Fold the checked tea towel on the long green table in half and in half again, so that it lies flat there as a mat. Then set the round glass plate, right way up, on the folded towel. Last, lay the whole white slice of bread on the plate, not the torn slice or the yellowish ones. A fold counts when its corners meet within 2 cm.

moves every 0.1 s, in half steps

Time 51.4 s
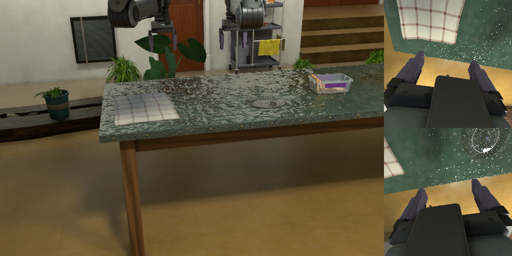C522 R548588702500600500598500518094e554540612 L468588697500600500598500517094e441536610

hold
B500505502
B500518507
B499534513
B499543517
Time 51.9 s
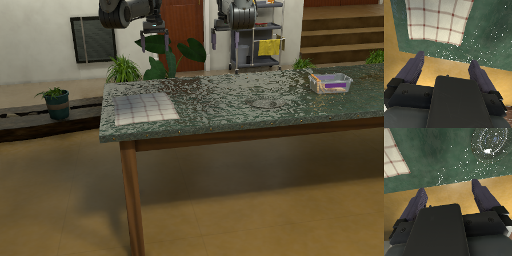C522 R535588701500600500598500520094e546540611 L455588694500600500598500520094e433536608

B499543517
B499535514
B500519508
hold
hold
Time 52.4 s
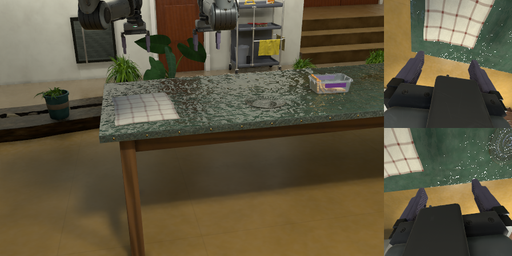C522 R519588700500600500597500524094e530540611 L439588690500600500597500524094e418536602

hold
hold
hold
hold
hold
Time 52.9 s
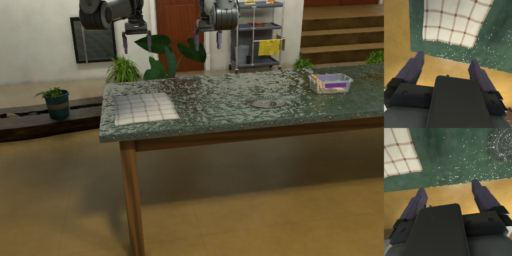C522 R519588700500600500597500524094e531540611 L440588690500600500597500524094e418536602

R500506500e500506500 L500506500e500506500
R500516500e500516500 L500516500e500516500
R500526500e500528500 L500526500e500528500
R500536500e500536500 L500536500e500536500
R500544500e500540500 L500544500e500540500
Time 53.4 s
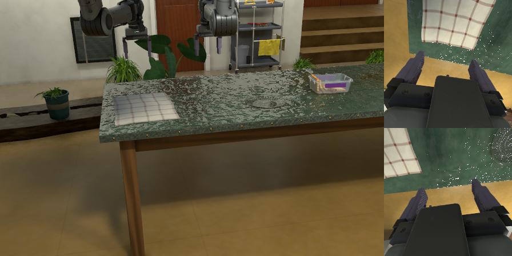C522 R519596700500600500597500524094e530546611 L440595690500600500597500523094e418541602

R500550500e500540500 L500550500e500540500
R500548500e500540500 L500550500e500540500
R500542500e500540500 L500542500e500540500
R500540500e500540500 L500538500e500540500
R500538500e500540500 L500536500e500540500
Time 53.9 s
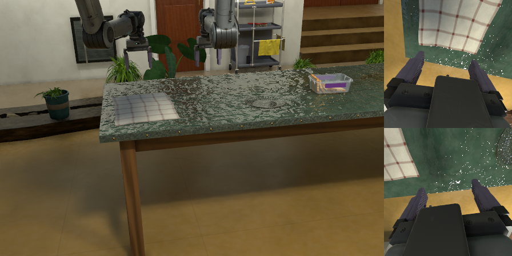C522 R519608700500600500597500524094e530557611 L439607690500600500597500524094e418552602

R500540500e500540500 L500540500e500540500
R500538500e500540500 L500538500e500540500
R500540500e500540500 L500540500e500540500
R500538500e500540500 L500538500e500540500
R500540500e500540500 L500540500e500540500
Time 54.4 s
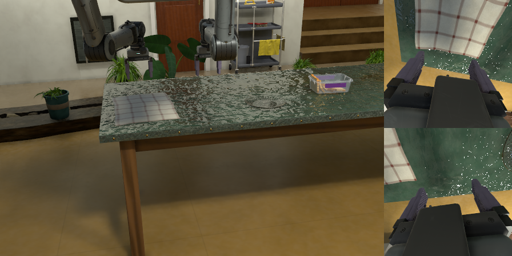C522 R519619700500600500597500524094e530568611 L439618690500600500597500524094e418564602

R500542500e500540500 L500542500e500540500
R500538500e500540500 L500540500e500540500
R500538500e500540500 L500538500e500540500
R500540500e500540500 L500540500e500540500
R500540500e500540500 L500540500e500540500
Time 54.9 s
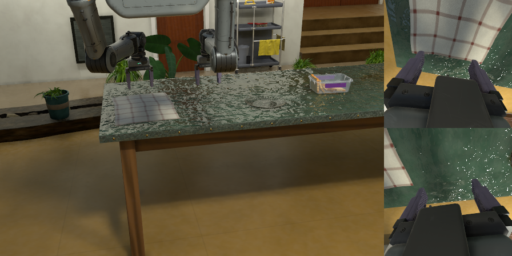C522 R519630700500600500597500524094e530579611 L439630690500600500597500523094e418575602

R500538500e500540500 L500538500e500540500
R500540500e500540500 L500538500e500540500
R500540500e500540500 L500540500e500540500
R499538499e500540500 L500538500e500540500
R500530500e500540500 L500530500e500540500
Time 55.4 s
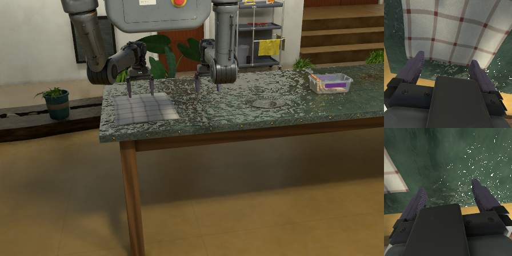C522 R519641700500600500597500524094e530590611 L439640690500600500597500524094e418586602

R500522500e500534500 L500522500e500534500
R500510500e500518500 L500512500e500518500
hold
hold
hold
hold
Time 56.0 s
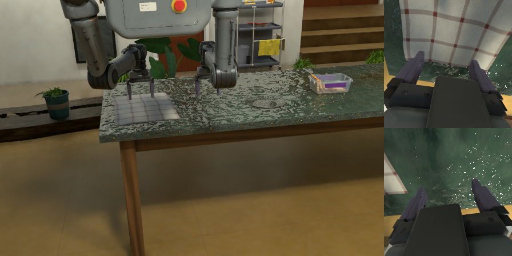C522 R519643700500600500597500524094e530595611 L439642690500600500597500524094e418590602

R501500501500498500460 L497500500500502500460
R501498510504492499460 L480498503504508501460
R503496520507484499460 L460496506506516503460
R503496528511476500500 L439496507510526504460
R504494535516470499500 L426494508513532504468
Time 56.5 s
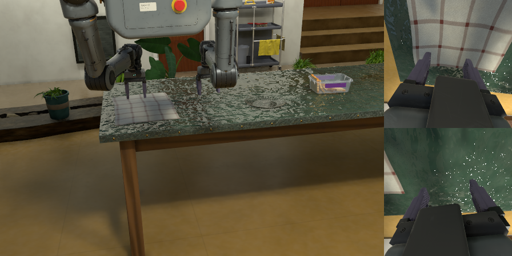C522 R520642704500600505594498535079e530595612 L432641691498600505599501512061e415591600

R504492535517468497466 L421492508513534504500
R504490535514466497500 L422492510511534506500
R506490537516466499500 L422492512513532507500
R504492538517468497500 L421492511514532506500
R501492535517468497500 L421492508514534506500
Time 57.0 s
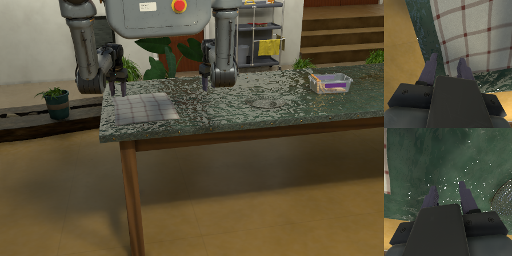C522 R521640714499598520578489561045e531594614 L410639694497598518598507480044e409593595

R498492533516466499500 L425492510514534506500
R494494531516466499500 L435492517513534504500
R490496530514468497500 L446496520511534506500
R482496527510468496500 L466500523508534506500
R469496528503466494500 L482502524503534503500
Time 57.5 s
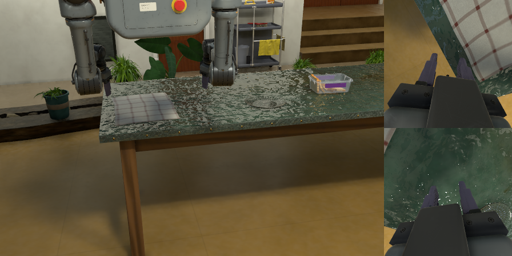C522 R518638723493595531555478581045e529594617 L394638698500596529585515450044e406592596

R448502524494466494500 L496504524497534500500
R431506518490468493500 L507506524493534501500
R419510510489468491500 L515508524492534500500
R418512508487466490500 L521508524490534499500
R418510508486466491500 L527508527492532500500
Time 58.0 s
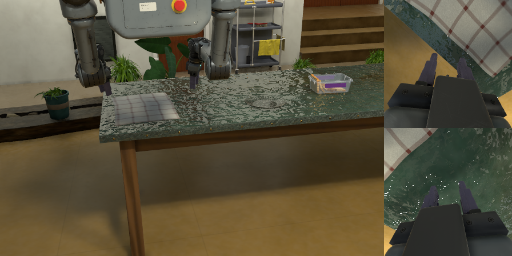C522 R500640727492598520524483596045e526591630 L396639705509597522564511424044e407588608

R417510510487468493500 L530510530490534501500
R414510507489466491500 L530512530490534501500
R417510507487466490500 L530510530492534500500
R421510508486468491500 L531510528492532500500
R424510508487470493500 L528508528492532500500
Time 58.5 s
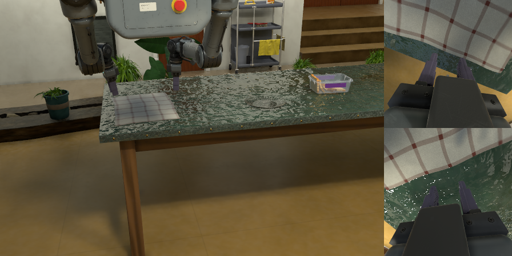C522 R477643729496600505492494599045e516582646 L404642713513599509537504407044e404579623

R438506505492474494500 L523506523493526499500
R456504504496482496500 L515504516496518499500
R477504500497490497500 L510504504497510500500
R493502499
R500500500
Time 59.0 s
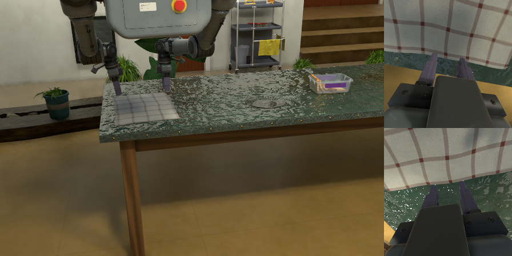C522 R466644730500600500477500597045e510575655 L408644717515599503522500402044e402573631

hold
hold
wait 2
R503500500
hold
hold
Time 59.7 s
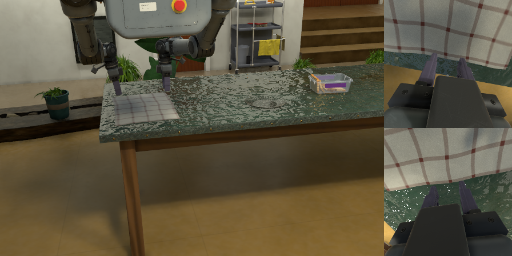C522 R467644730500600500477500597045e511575654 L408644717515599503522500403044e402573631

hold
R500526500 L500524503
R503552500499502501500 L500550503
R504566501 L500566500
R501568501 L501570501
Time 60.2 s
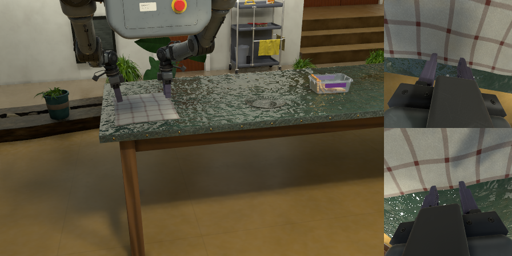C522 R467656731499600499478501598045e510573657 L408655717515599503522499403044e400571633

R500560500 L500560503
R499546501 L499546501
R499532501 L499534501
R500522500 L500524500
R500512500
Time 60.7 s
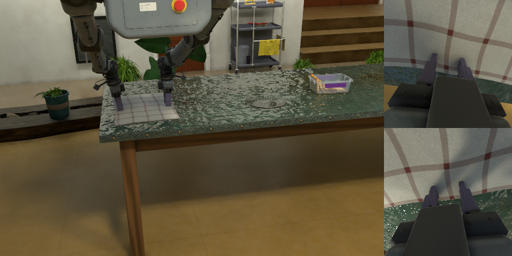C522 R467665731499600500478500598045e506565663 L408665718515599503522500403044e401563640

L500508497
hold
R503508494
R503508494500500500493 L501508493500500500494
L501506493
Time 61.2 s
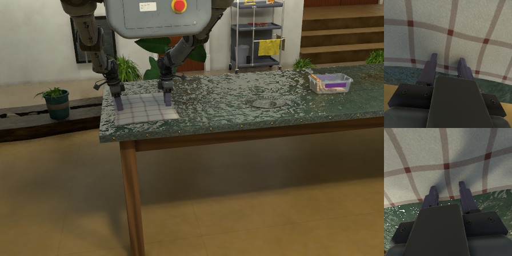C522 R467665731500600500478500597045e505564664 L408665718514599504522500403044e402563641

R504508496500500500490 L499506493501500499490
R503508494 L500506494500500497490
R501508493499500501490 L503506494499500499490
R503508494499500501490 L501506493
R504508493500500500490 L500506492500500500490
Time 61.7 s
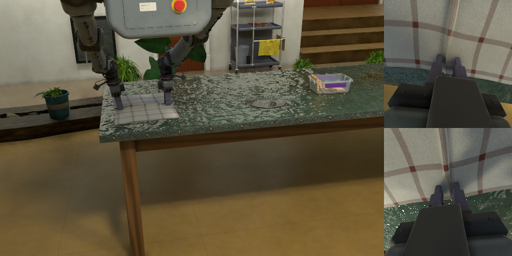C522 R467665732499600500478500597018e505563664 L408665718515599504522500403018e401563640

R504508493500500500490 L501506493500500500490
R503508492500500500492 L501506493500500500493
R504508493500502500493 L500506494500500500493
R504508493499502501495 L499506493497500500495
hold
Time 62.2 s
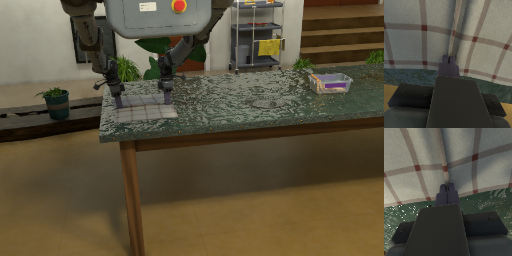C522 R467665732499600500478500598006e505564664 L408665718515599504522500402003e401563641

L501506493
L501506490
L500504492
R504502493 L500500492500500500500
R504498493 L500496492
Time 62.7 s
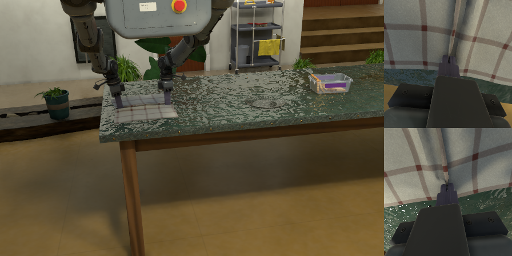C522 R467665731499600500478500598003e506565663 L408664718515599504522501402003e401564640

R503498494 L500496494
hold
hold
hold
hold
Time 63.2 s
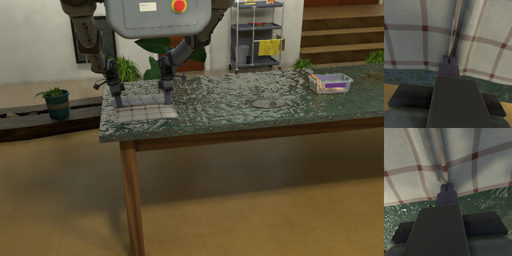C522 R467665731499600499478500598003e507566662 L408664717515599504522500402003e401565639

hold
hold
R500476500 L501476501
R501448499501500499500 L503450503
R506430497500502497500 L507434504497502500500
R508422497 L510424507497504500500
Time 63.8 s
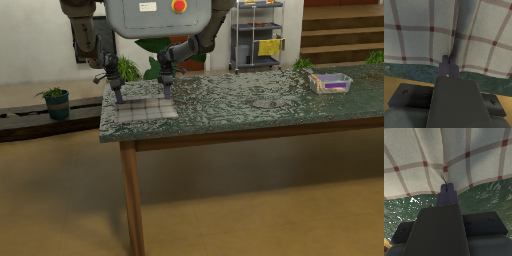C522 R468655730499600500479500598003e511573657 L409655718515599503522500402003e400568635

R513416501499506499500 L510416516500508500500
R517418500500510500500 L513418521500512500500e517490511
R518420499500512500500 L518418524500512500500e520478523
R521420499499514499500 L520420526500512500500e518470530
R524422499499516499500 L520422531500516500500e515462535
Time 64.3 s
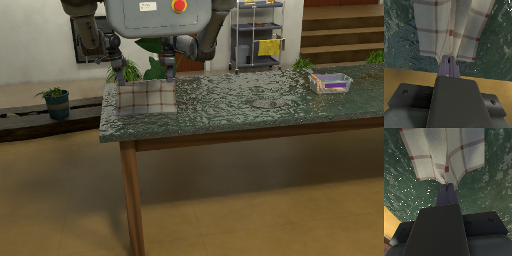C522 R472633730500600500488499599003e511578651 L413632723515599502512500401003e403565639

R525424497499516499500 L523426534499518499500e514452540
R528430497499518499500 L528430537497518500500
R530436499500520500500 L530434538499520501500
R527448499500520500500 L527448535501520501500
R521462499499516499500 L523464528500514500500
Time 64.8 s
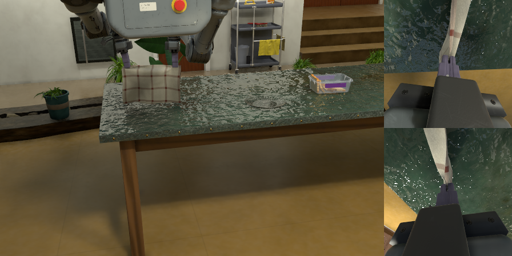C522 R480614730500600501506499600003e507579648 L420614733515599499494500400003e406549650

R511482497499508499500 L513480516500508500500
R503494500
L500502500
hold
hold
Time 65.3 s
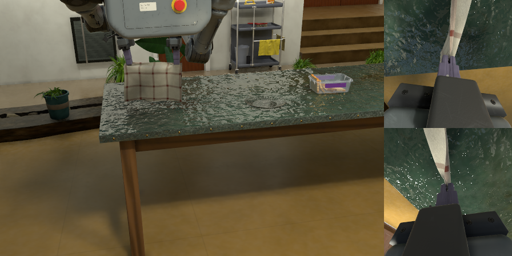C522 R481612729500600500509500600003e507578648 L422612735515599498491500400003e407545652

hold
hold
hold
hold
hold
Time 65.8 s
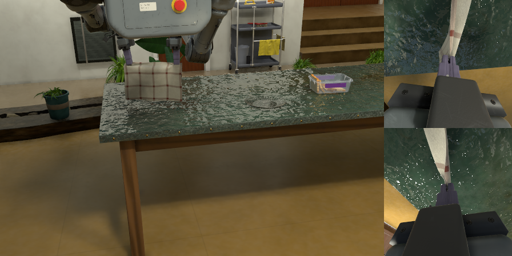C522 R481612729500600500509500600003e507578648 L422612735515599498491500400003e407545652

hold
hold
hold
hold
hold
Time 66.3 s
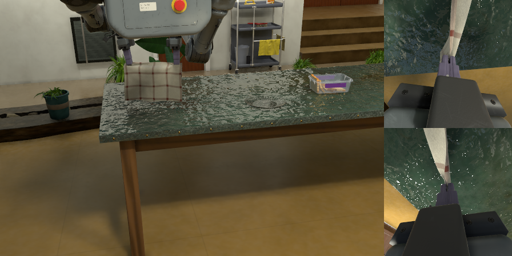C522 R481612729500600500509500600003e507578648 L422612735515599498491500400003e407545652

hold
hold
hold
hold
hold
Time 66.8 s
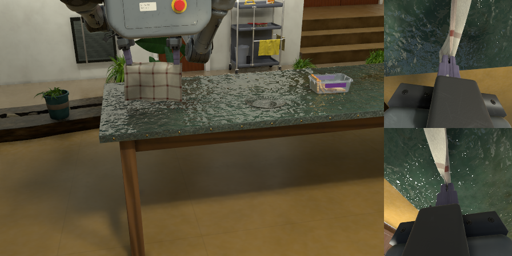C522 R481612729500600500509500600003e507578648 L422612735515599498491500400003e407545652

hold
R500514483508502500500 L499512482510502499500
R499528465518502499500e533544442 L497528463520502497500
R496544445524502499500 L493546442521500496500
R496550442527502499500 L493550439524500496500
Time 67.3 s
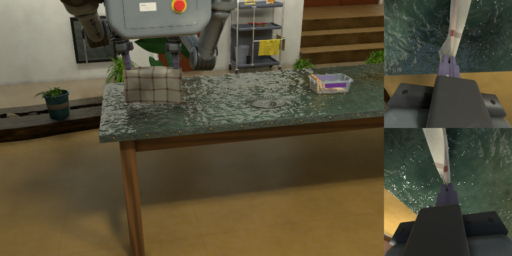C522 R481617723501599512510488599003e513586638 L421617729516598510490512401003e408562642

R496550445525500497500 L493552442525500497500
R495552443524500499500 L493554442524500499500
R492552443524500499500 L493554442524500499500
R493552445524500499500 L495554443525500497500
R495550446524500499500 L496552445524502496500
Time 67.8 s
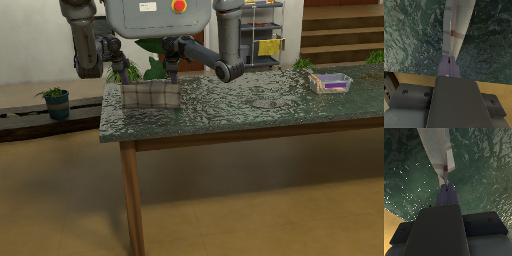C522 R479631707504593535510464593003e541591627 L419631713518593533491534407003e402585614

R495550446521500499500 L496550445524502496500
R495546452521500499500 L496546450523500497500
R495542455518500499500 L495542455521500499500
R499542459518500499500 L494538458520500497500e468508411
R497540460518500499500 L494538458520500497500e476504416
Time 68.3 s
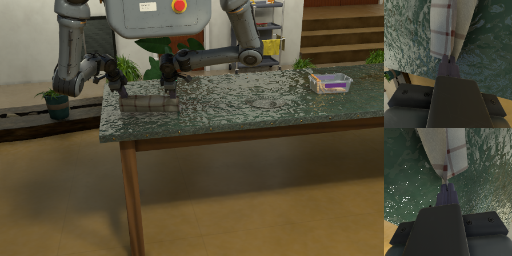C522 R477644693505585553509447584003e561578645 L418644699520584550492552415003e390591586

R499538459517500497500 L496538456520500497500
R496542453517500497500 L495540455520500497500
R496546448520500497500 L492544449521500499500
R499544450521500496500 L493542448521500499500
R499540450520500497500 L495538452521500499500
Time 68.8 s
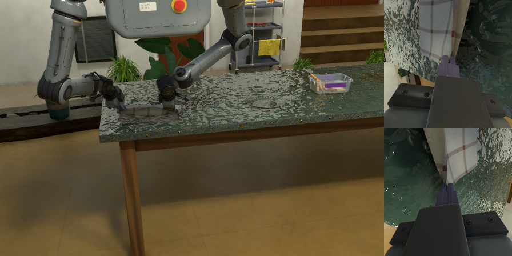C522 R476655680506573568508432573003e546568664 L417655686522573565493567427003e385590566

R497534455517500497500 L496536456521500499500
R499530462517500497500 L496530462518498499500
R499522473511500497519 L497520472513498499520
R499508487504500499500 L499510487
hold
